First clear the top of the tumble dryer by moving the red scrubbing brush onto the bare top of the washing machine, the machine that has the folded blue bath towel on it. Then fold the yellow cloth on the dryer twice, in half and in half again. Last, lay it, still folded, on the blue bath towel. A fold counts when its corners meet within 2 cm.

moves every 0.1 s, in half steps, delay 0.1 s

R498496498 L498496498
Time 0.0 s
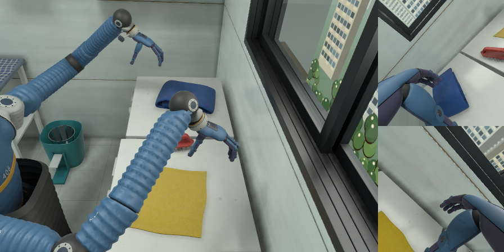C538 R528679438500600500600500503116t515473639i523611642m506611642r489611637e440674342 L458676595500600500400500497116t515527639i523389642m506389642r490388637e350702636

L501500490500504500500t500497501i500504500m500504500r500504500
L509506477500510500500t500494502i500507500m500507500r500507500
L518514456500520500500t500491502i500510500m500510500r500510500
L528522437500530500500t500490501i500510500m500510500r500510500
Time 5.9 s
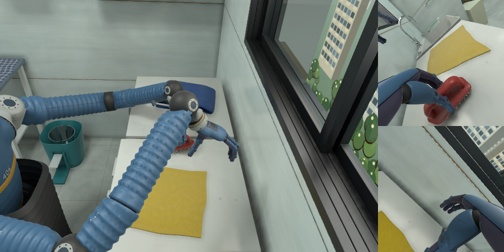C538 R528679438500600500600500503116t515473639i523611642m506611642r489611637e440673342 L497734518500600500473500596026t515478644i523436642m506438642r490437637e403737599

Lt500495500i500504500m500505500r500505500
Lt500495500i500504500m500505500r500505500
Lt500501500i500504500m500505500r500505500
Lt500501500i500499500m500505500r500505500
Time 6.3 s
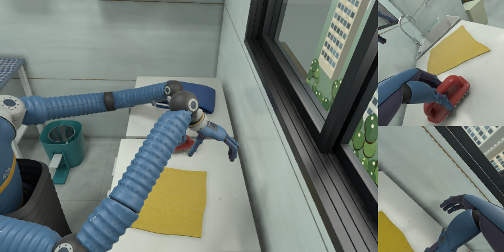C538 R528679438500600500600500503116t515473639i523611642m506611642r489611637e440673342 L497734518500600500473500596017t515475644i523440642m506445642r490444638e403737599

Lm500505500r500505500
Lt501485500i499507498m500502499r500501499
Lt502471498i498516495m500504497r500504498
Lt503460494i497521492m500506496r500506497
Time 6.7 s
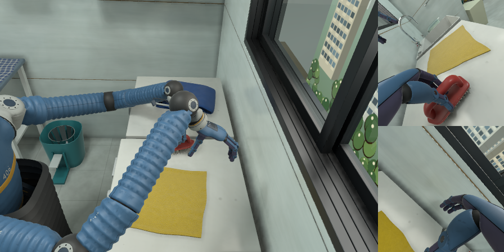C538 R528679438500600500600500503116t515473639i523611642m506611642r489611637e440673342 L497734518500600500473500596011t515471645i523441642m506449641r490446637e403737599

Lt503465493i497521491
Lt503467493i497523491m500507497r500507497
hold
Li497521492m500506498
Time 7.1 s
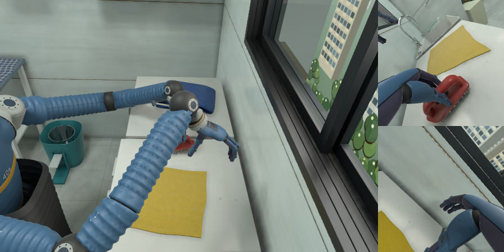C538 R528679438500600500600500503116t515473639i523611642m506611642r489611637e440673342 L497734518500600500473500596002t515464646i523442641m506451639r489447637e403737599

hold
L498494498
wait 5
L498494500
hold
hold
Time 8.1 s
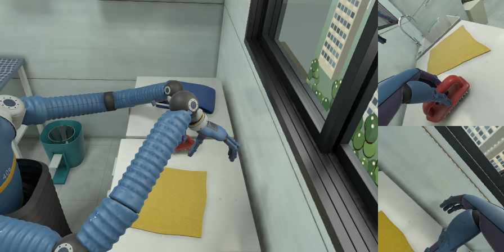C538 R528679438500600500600500503116t515473639i523611642m506611642r489611637e440673342 L497734518500600500473500596001t515463646i523443641m506452640r489447637e403737599

hold
L498494498
hold
L496484498
L496466498
L494450501
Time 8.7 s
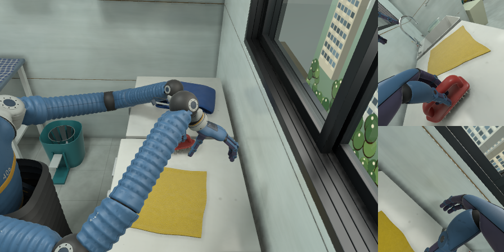C538 R528679438500600500600500503116t515473639i523611642m506611642r489611637e440673342 L497730518500600500473500596001t515463646i523443641m506452640r489447637e404736598

L489438509
L482444516
L477458521t503469492m499504499r501505498
L480476518
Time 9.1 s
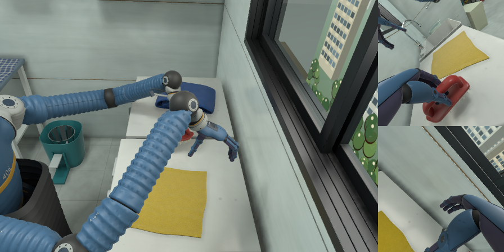C538 R528679438500600500600500503116t515473639i523611642m506611642r489611637e440673342 L494721522500600500473500596002t515463646i523443641m506451640r490447637e404732600

L489488509
L496494499
hold
hold
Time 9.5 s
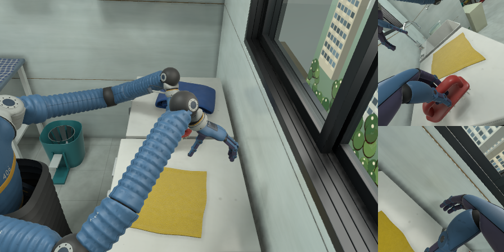C538 R528679438500600500600500503116t515473639i523611642m506611642r489611637e440674342 L493721522500600500473500596002t514464646i523442641m505451640r490447637e403732601

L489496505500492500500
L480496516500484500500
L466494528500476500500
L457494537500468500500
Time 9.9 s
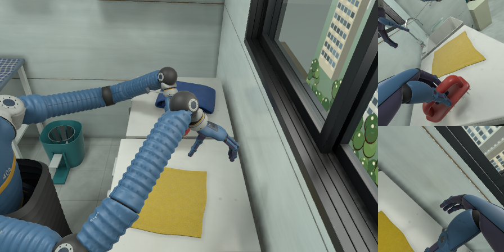C538 R528679438500600500600500503116t515473639i523611642m506611642r489611637e440673342 L488720527500600500460500592002t514464646i523442641m505451640r490447637e398732605

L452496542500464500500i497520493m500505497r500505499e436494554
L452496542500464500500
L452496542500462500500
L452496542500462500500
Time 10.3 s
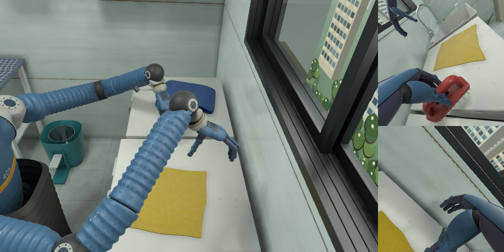C538 R528679438500600500600500503116t515473639i523611642m506611642r489611637e440674342 L480721535500600500440500580002t514464646i523442641m506451640r489447637e384730617

L452496542500462500500
L450496542500464500500t503473492i497515494m500509497
L450498542500462500500t502480495i497512496m500508498
L452496542500462500500t500511500i500500503m501499502r500497502
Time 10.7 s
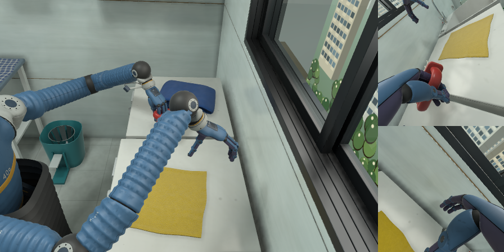C538 R528679438500600500600500503116t515473639i523611642m506611642r489611637e440674342 L470721544500600500420500560000t515457644i522450640m506452641r490451636e368725626

L461496533500470500500t500512500r500497502
L478494515t500512499m500497501r500497502
L494496501500496500500
L500496498
